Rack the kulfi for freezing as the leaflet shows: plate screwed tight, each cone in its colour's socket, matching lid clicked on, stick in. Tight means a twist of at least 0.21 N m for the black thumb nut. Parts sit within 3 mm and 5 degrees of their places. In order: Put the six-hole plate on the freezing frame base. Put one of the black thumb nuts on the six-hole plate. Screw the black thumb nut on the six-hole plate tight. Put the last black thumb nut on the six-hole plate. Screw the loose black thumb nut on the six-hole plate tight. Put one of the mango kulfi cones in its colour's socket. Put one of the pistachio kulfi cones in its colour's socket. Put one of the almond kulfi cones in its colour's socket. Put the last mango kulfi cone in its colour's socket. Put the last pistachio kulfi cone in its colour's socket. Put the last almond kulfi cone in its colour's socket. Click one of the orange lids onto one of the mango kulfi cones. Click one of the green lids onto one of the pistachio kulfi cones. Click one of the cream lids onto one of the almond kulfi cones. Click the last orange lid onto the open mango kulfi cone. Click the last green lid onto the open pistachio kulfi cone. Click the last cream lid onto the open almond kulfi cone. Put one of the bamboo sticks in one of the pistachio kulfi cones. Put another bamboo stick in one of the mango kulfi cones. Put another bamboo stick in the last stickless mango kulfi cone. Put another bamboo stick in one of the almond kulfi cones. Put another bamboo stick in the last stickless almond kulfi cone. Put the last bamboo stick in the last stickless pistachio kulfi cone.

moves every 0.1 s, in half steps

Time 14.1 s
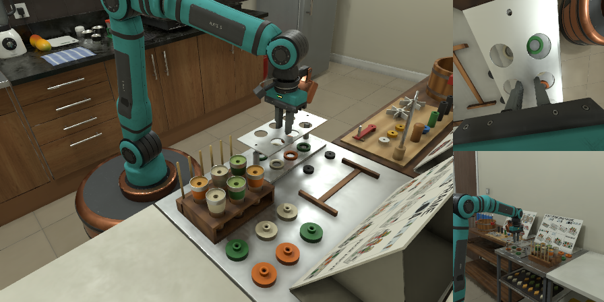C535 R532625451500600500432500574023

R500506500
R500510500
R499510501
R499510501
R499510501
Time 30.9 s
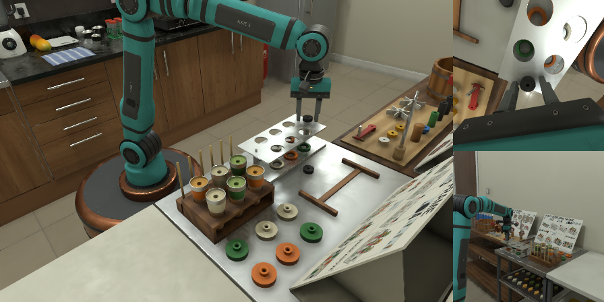C535 R553628470501600500400501508042

R498496500500362500500
R498498500500364500500
R498498500500376500500
R497498501499394502500
R499498502499430502500
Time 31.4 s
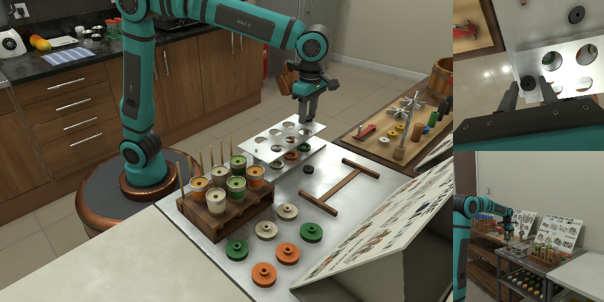C535 R553628470500600500434500425042

R499498501500464500500
hold
hold
hold
R499498498500500500460
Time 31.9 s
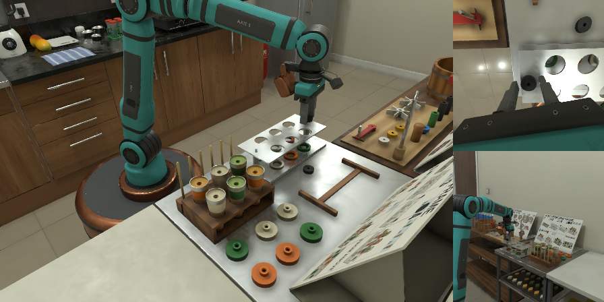C535 R553628470500600500441500419042

R499498498500500500460
R497498500500500500460
R498498501
R498498501500502500500
R498498501500524500500
R498498501500552500500
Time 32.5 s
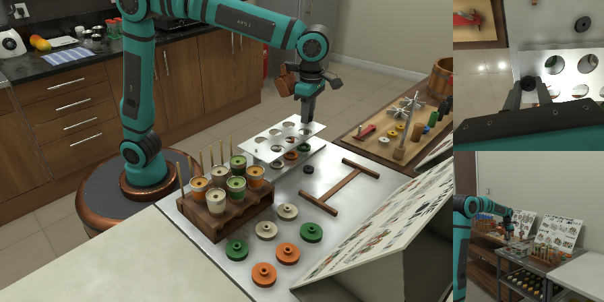C535 R553628470500600500438500421029

R498498501500588500500
R499498501500614500500
R497498500500630500500
R497498501500636500500
R498498499500638500500
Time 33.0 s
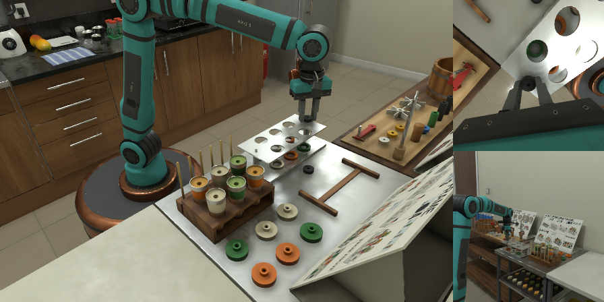C535 R553628470500600500400500491029

R496498500500638500500
R496498500500638500500
R496498499500638500500
R496498500500638500500
R494498500500638500500
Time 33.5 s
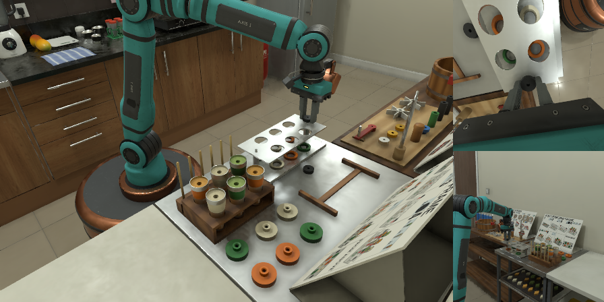C535 R554628470500600500442500581029

R494498501500638500500
R493498501500638500500
R493498503500638500500
R494498502500638500500
R493498504500638500500
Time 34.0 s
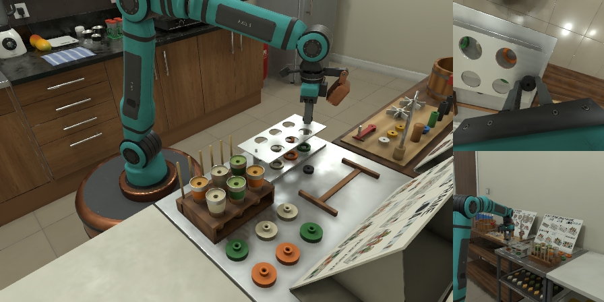C535 R554628469501600500541500591029

R493498503502638499500
R494498505503638500500
R494498503501638501500
R495498504502638501500
R496498505502638501500
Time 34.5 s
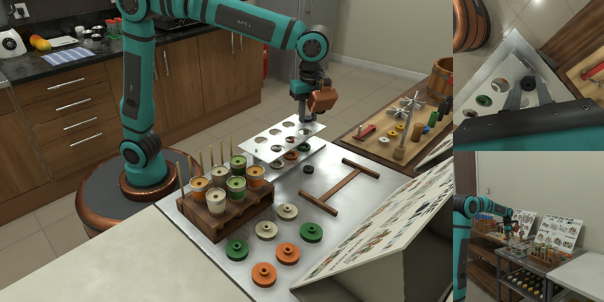C535 R553628469501600499599500511029

R495498506502638500500
R496498504502638500500
R497498505502638499500
R497498504502638499500
R498498504502638499500
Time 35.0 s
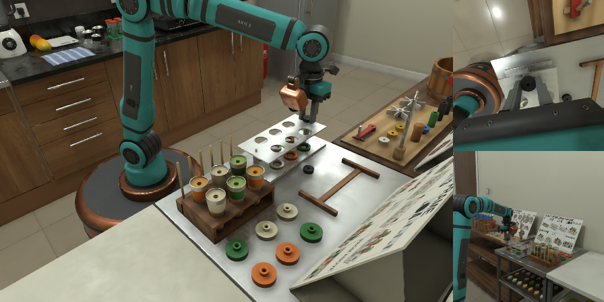C535 R553628469500600499560500420029

R499498504501626498500
R498498504501610498500
R500498502500578498500
R500498502500544498500
hold
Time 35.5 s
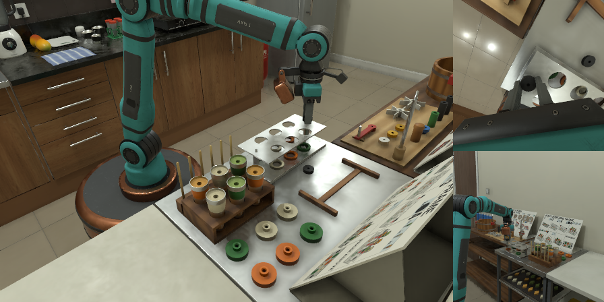C535 R553628470500600500491500400029

hold
hold
R500496502500498498514
hold
hold
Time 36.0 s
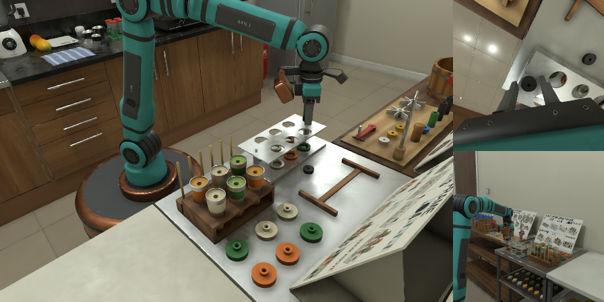C535 R553628470500600500489500401043

R498498500500500500500
hold
R498498500500482500500
R498498500500454500500
R496496500500418500500
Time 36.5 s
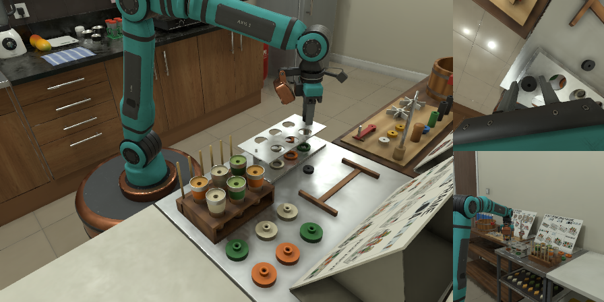C535 R553628470500600500505500400043

R498498500500390500500
R498498500500372500500
R498498499500364500500
R497496501500362500500
R497496500500362500500
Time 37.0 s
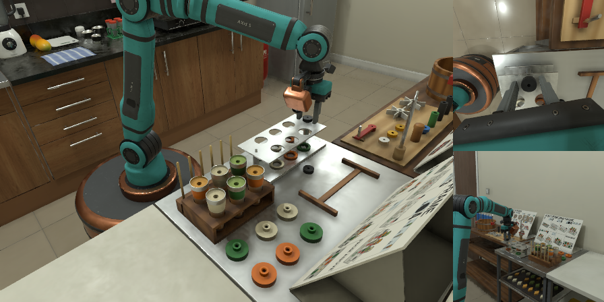C535 R553628470500600500585500447043

R498498501499362498500
R498498501499362498500
R498498500500362498500
R498496500500362500500
R498498500500362500500
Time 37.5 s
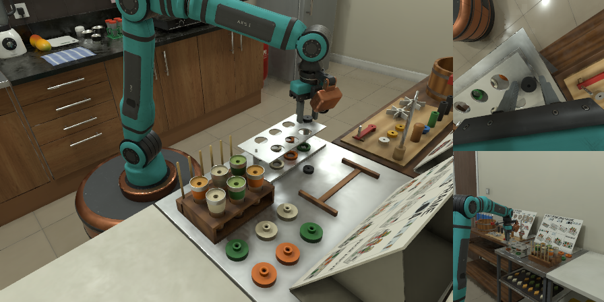C535 R553628470500600500588500547043

R498498499500362500500
R497498501500362500500
R497496500499362499500
R498496501499362498500
R498496501500362500500
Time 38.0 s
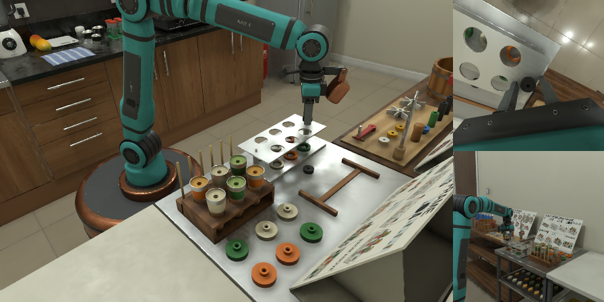C535 R553628470500600500504500600043

R498498500500364500500
R498498500500364500500
R498498499500362500500
R498498499500362500500
R497498500500362500500
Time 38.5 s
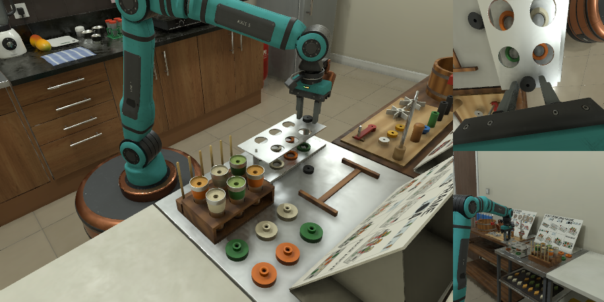C535 R553628470501600500416501555043

R497498500500362500500
R498496501500362500500
R498498501501362502500
R498498500500362502500
R498498500500370502500
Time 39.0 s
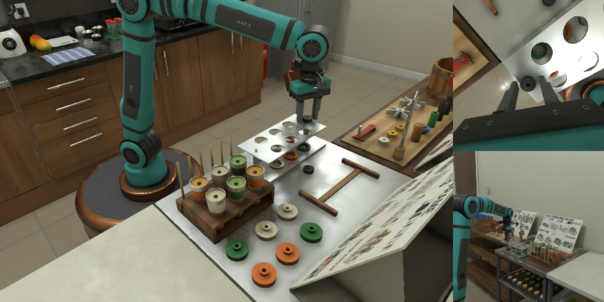C535 R553628470500600500410500456043

R500496500498386499500
R500496500498414499500
R499498501500450500500
R497498500500480500460
R497498500500496500460
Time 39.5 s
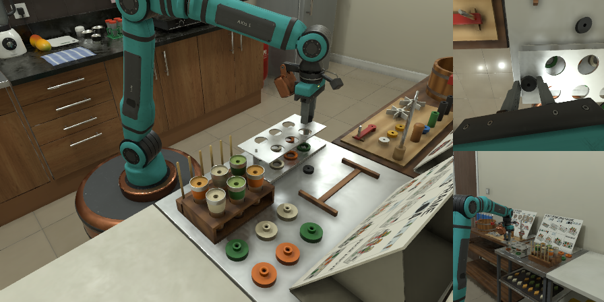C535 R553628470500600500441500419029

R497498500500500500467
hold
R498496501500514500500
R498496501500540500500
R498496501500574500500
R498498501500604500500
